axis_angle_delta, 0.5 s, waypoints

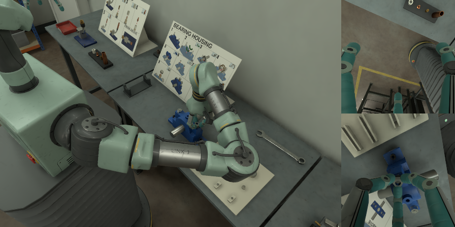R 416 -295 98, 0 0 -100, -40 92 0, 14, tips 0 -15 146, 13 7 146, -14 7 146. L 379 554 324, 0 0 -100, 65 -76 0, 142, tips 0 82 147, 71 -41 147, -71 -41 147. Base. Camera -93 -565 792, 52 41 -75, 62 -78 0

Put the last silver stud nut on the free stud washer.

right position: 0.0 0.0 -0.2; rotation: 0.00 0.00 -1.00 70.5; gripper: 0.0; thumb: 0.0 0.5 -0.2; index: -0.6 -0.2 -0.3; middle: 0.4 -0.2 -0.2
left position: 0.0 0.0 0.0
base: 0.0 0.0 0.0
